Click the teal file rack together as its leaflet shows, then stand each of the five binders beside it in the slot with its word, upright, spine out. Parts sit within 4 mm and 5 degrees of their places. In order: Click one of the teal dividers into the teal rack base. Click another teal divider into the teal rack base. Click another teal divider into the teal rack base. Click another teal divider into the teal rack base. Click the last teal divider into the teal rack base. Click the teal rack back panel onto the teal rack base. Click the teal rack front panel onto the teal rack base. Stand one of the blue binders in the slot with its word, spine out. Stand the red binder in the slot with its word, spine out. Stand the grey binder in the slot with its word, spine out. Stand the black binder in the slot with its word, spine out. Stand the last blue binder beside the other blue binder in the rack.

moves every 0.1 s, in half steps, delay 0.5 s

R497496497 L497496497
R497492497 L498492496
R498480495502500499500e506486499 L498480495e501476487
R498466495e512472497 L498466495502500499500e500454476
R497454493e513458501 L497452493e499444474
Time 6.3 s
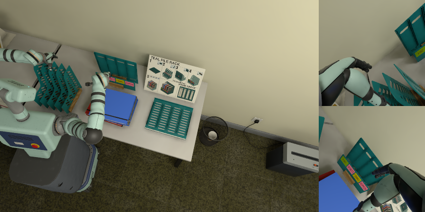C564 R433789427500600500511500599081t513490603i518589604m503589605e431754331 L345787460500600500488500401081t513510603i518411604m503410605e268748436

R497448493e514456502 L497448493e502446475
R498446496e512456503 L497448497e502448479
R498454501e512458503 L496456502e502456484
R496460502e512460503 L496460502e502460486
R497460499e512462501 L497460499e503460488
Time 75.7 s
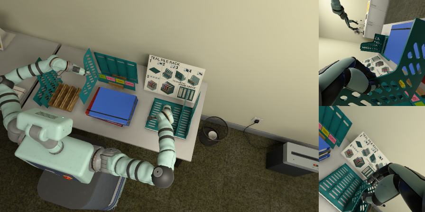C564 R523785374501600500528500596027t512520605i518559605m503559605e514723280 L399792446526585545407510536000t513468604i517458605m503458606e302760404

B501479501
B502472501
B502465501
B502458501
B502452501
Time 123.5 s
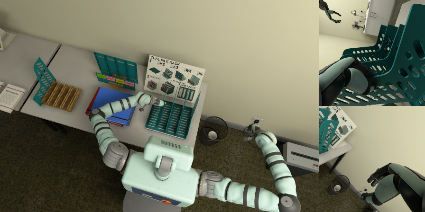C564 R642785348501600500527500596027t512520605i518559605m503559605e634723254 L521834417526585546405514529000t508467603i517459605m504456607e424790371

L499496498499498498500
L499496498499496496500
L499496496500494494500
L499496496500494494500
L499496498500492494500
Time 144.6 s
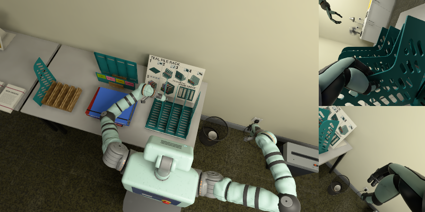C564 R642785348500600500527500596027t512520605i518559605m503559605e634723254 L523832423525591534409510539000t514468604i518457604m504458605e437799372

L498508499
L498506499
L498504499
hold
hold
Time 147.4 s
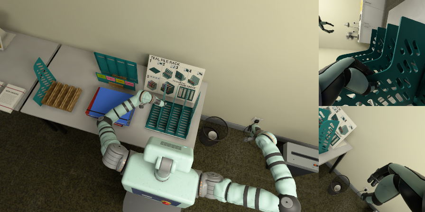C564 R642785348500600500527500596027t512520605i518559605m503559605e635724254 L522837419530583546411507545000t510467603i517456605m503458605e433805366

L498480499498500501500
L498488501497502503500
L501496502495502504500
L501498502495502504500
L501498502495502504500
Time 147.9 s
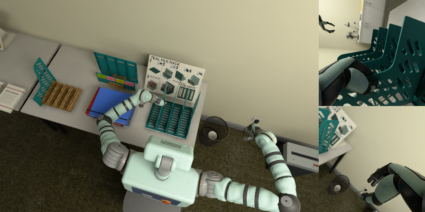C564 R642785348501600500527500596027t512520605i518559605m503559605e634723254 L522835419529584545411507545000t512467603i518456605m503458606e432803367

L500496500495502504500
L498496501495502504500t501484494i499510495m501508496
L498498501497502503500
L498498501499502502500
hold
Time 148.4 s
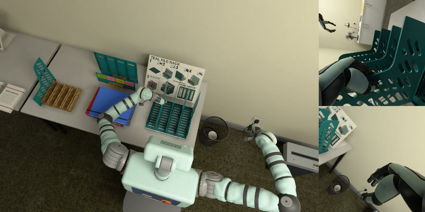C564 R642785348501600500527500596027t512520605i518559605m503559605e634723254 L522833420528587542412506546000t512467603i518456605m503458606e434801370

hold
hold
hold
hold
L499498496501498498500
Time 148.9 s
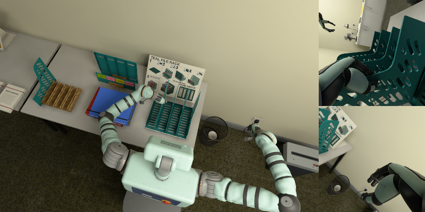C564 R642785348501600500527500596027t512520605i518559605m503559605e634723254 L523834420526589538412505548000t512467604i517456605m503457606e436799371

L499500496503496497500
hold
L498498499503498497500
L497498497503496497500
L497498497t500484493m501509495
L498500499502498499500
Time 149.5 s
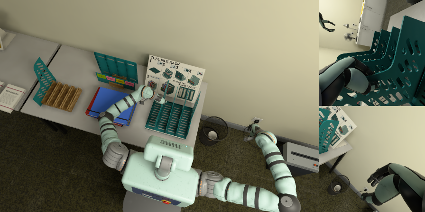C564 R642785348500600500527500596027t512520605i518559605m503559605e634723254 L523834420526588539412505547000t512467604i517456605m503457606e435800371

L498500499
L499502496
L499504498
L498504501
L496504499
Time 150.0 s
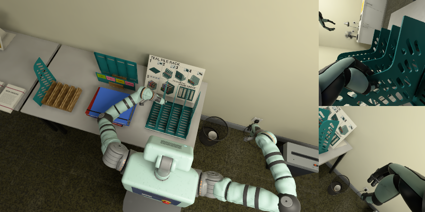C564 R642785348501600500527500596027t512520605i518559605m503559605e634723254 L522834420526587542411506545000t511467603i517456605m501458606e434801369

L498502499
L498500501
hold
hold
Lt500485494m503510495
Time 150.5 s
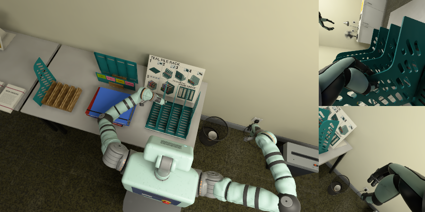C564 R642785348500600500527500596027t512520605i518559605m503559605e634723254 L522836420526587542411506544000t511467603i517456605m501458606e434802369

hold
hold
L499498496
L499498496502500499500
L499500496504500499500
L496502495504500499500
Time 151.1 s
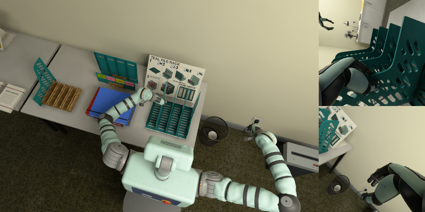C564 R642785348501600500527500596027t512520605i518559605m503559605e634723254 L522837421526587542411506544000t511467603i517456605m501458606e434802369

L496502493504500499500
L496502493t499484493i500510496m503510494
L498500494504500499500
L498500494
L498500494502500499500
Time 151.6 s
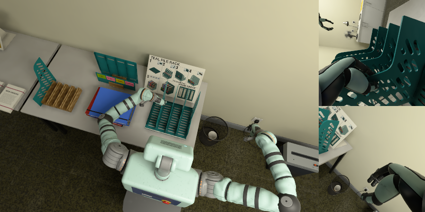C564 R642785348500600500527500596027t512520605i518559605m503559605e634723254 L522837420527586544411505545000t511467604i517456605m501458606e434803368

L497498497502500499500
hold
hold
hold
L499498496502500499500
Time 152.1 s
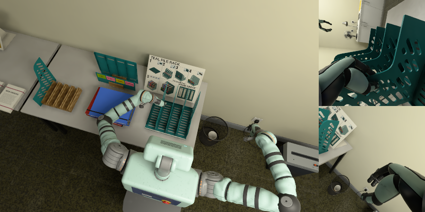C564 R642785348501600500527500596027t512520605i518559605m503559605e634723254 L522838419527584546411505545000t511467604i519456605m502458606e433804367

hold
L499500496504500499500
L499502496
L497504497502502499500
L498506499
L498508499
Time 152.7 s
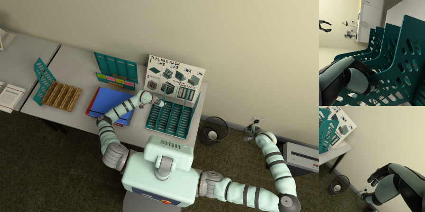C564 R642785348500600500527500596027t512520605i518559605m503559605e634723254 L522838419528584547411504545000t511467604i519456605m502458606e432805366

L497508497
hold
L499508498
hold
L498506499
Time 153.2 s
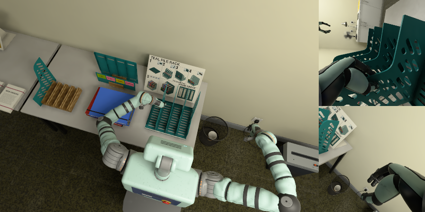C564 R642785348501600500527500596027t512520605i518559605m503559605e634723254 L522840418528583549411504545000t510467604i519456605m502458606e432806365

L498498501500500500500
Lt501483493i498509496
hold
hold
L498496499
hold
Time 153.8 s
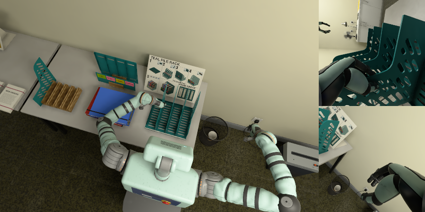C564 R642785348500600500527500596027t512520605i518559605m503559605e634723254 L522840418529582549411504545000t510468604i519457605m502459605e432806365

hold
hold
Li499508496
Lt500492497i500504498m501505497
Lt500501500i501500500m500499500
L499498498i500499500
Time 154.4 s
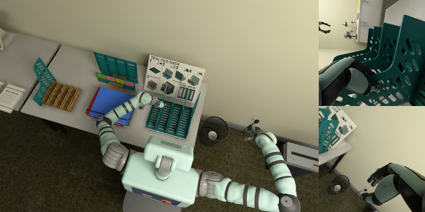C564 R642785348500600500527500596027t512520605i518559605m503559605e634723254 L522840418528582549411504545000t510468604i518456605m502458606e432806365

Lt500502500i500499500m500499500
Lt500502500i500498500m500498500
Lt500503500i500497500m500497500
Lt501510500i500491500m500487499
Lt501513500i500487500m501487499
Lt501509501m501487500
Li500493500m501493500
Lt501501500
Lt501500500
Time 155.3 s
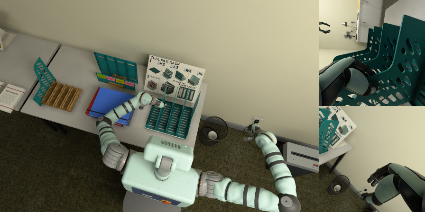C564 R642785348501600500527500596027t512520605i518559605m503559605e634723254 L522840418528582549411504545006t511472604i518453605m502454606e432806365

hold
hold
L496494495
L497492488t500499500
L494472479t500497500m500501500
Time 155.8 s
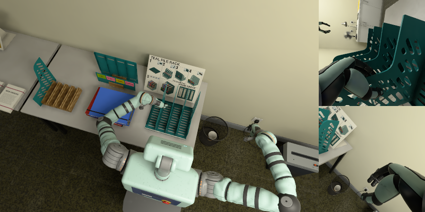C564 R642785348501600500527500596027t512520605i518559605m503559605e634723254 L522840418528582549411504545030t512482604i518440605m503440605e432806365

L489444468t501491498i500504499m500503499
L482426459t500497500i500501500m500501500
L476418451t501492498i499505499m500503499
L459426458498498501500t500504501i500499501m500500501
L439442476i500499501
L418460490496498499500
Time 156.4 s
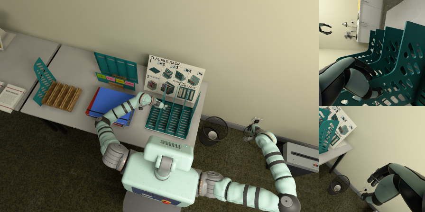C564 R642785348500600500527500596027t512520605i518559605m503559605e634723254 L521834414528582549411504545026t513479604i518440605m504441605e428804365

L399474497495496497500
L388480502497496497500
L385480503498496499500
L387480503496496499500
L387480503496494499500
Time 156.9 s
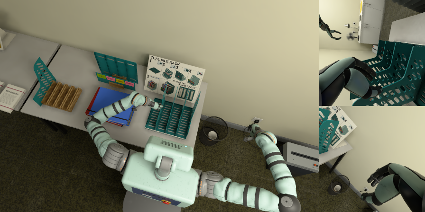C564 R642785348500600500527500596027t512520605i518559605m503559605e634723254 L507817406527583549410504543026t513479604i518441605m503441606e414795360

L387480505498494499500
L392480508498496499500e467474451
L396482508496496499500e476478459
L402482505496494499500e480478464
L420484504e484478471
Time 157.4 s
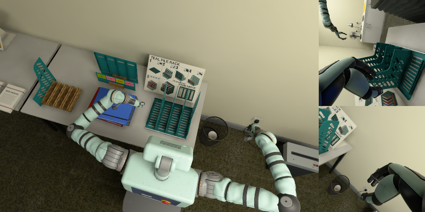C564 R642785348500600500527500596027t512520605i518559605m503559605e634723254 L476812406527584547408508539027t513480605i518441605m503441606e396785344

L447488503498498501500
L469490500
L489494499500498500500
hold
hold
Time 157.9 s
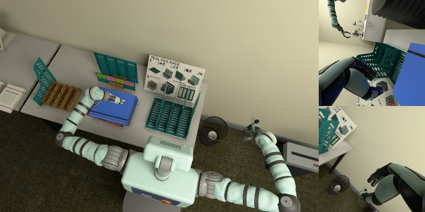C564 R642785348500600500527500596027t512520605i518559605m503559605e634724254 L450808408527585546407510535027t513480605i518441605m503441606e389779332

hold
B500502500
B500507500
B499515500
B499522500
B499529500
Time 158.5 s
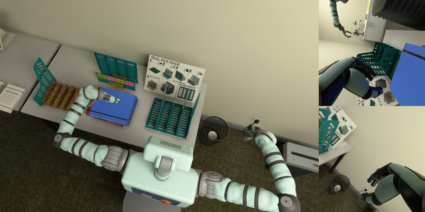C564 R642785348501600500527500596027t512520605i518559605m503559605e634724254 L446807409526585545407510534027t513480605i518441605m503441606e388777331

B498536500
B498542500
B498547500
L498498499 B497553501
B497558501
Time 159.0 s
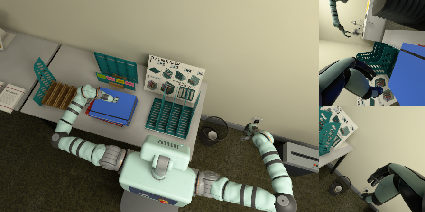C564 R635785350500600500527500596027t512520605i518559605m503559605e625723256 L439806410526585546407510534027t513480605i518441605m503441606e379777334

B497561500
B497565500
B497568500
B497569500
B497570501
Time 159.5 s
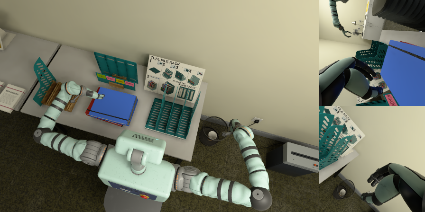C564 R610785356500600500527500596027t512520605i518559605m503559605e598723262 L413807416526585546406510534027t513480605i518441605m503441606e352777339

B496570501
B496570500
B497568500
B497566500
B497563500
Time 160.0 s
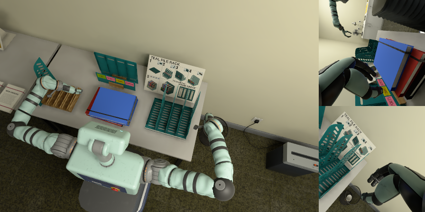C564 R573785365501600500527500596027t512520605i518559605m503559605e562724271 L376807425526585546406510534027t513480605i518441605m503441606e315777348

B497560501
B497556501
B498551500
B498545500
B498539500
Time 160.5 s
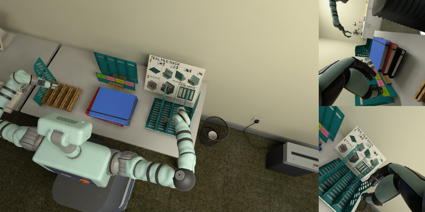C564 R539785372501600500527500596027t512520605i518559605m503559605e532724278 L342807432526585546406511534027t513480605i518441605m503441606e285777355

B498533500
B499526500
B499519500
B500512500
hold
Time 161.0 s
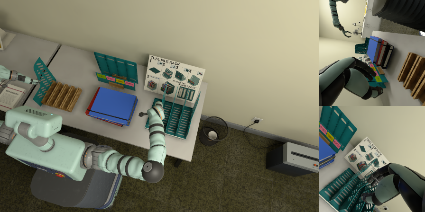C564 R507784380501600500526500596027t512520605i518559605m503559605e499724286 L311807439526585546406511534027t513480605i518441605m503441606e252777362

hold
hold
hold
hold
hold
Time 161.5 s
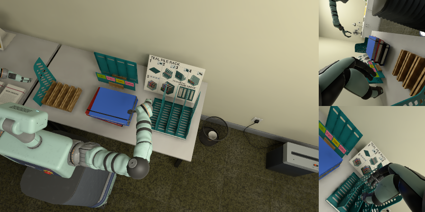C564 R496784383501600500526500596027t512520605i518559605m503559605e490724288 L300807442526585546406511534027t513480605i518441605m503441606e243777365

hold
hold
hold
L499508504t500502500i500498500m500498500
L498524515
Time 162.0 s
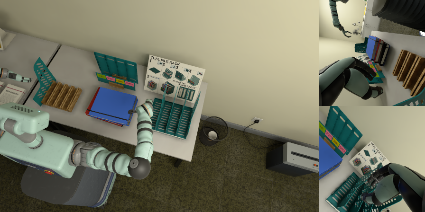C564 R497785382501600500526500596027t512520605i518559605m503559605e490723288 L301807442526585546406510534027t513480605i518441605m503441606e243777364

L495542528
L495560541
L502572545
L508576543t500498500i500501500m500501500
L513570538t500499500i500502500
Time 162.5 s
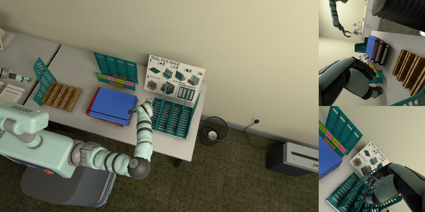C564 R497785382501600500526500596027t512520605i518559605m503559605e490724288 L300809443526585545406510534028t513481605i518440605m503441606e244779366

L515562531t500499500
L511548526
L506534521
L504522513
L502512508
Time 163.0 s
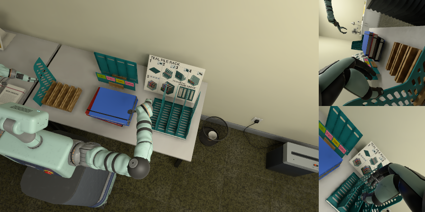C564 R497785383501600500526500596027t512520605i518559605m503559605e490723288 L301828455526585545407511534029t513481605i518439605m503440606e252789376

hold
hold
Lt500497500i500503500m500504500
Lt500495500i500506500m500506500
L499496498500502500500t500495500m500506500
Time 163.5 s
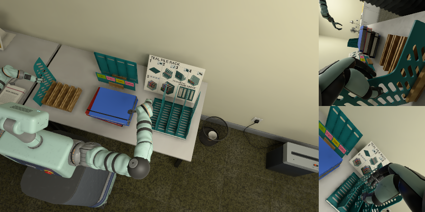C564 R497785382501600500526500596027t512520605i518559605m503559605e490723288 L303839461526585545407511534028t513481605i518441605m503440606e257794381

Lt500495500i500506500m500506500
Lt500496500i500506500m500506500
Lt500496500i500506500m500506500
L499498498t500495500i500506500m500506500
Lt500495500i500506500m500506500
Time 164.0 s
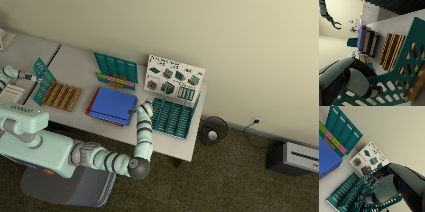C564 R497785382501600500526500596027t512520605i518559605m503559605e490723288 L303839461526585545407510534019t513477605i518446606m503446606e257794381

Lt500495500i500506500m500506500
Lt500495500m500504499
L499496498t500497499i500504499
L500490500t501489496i499507497m500504497
L500480500t502482492i499511495m500505496
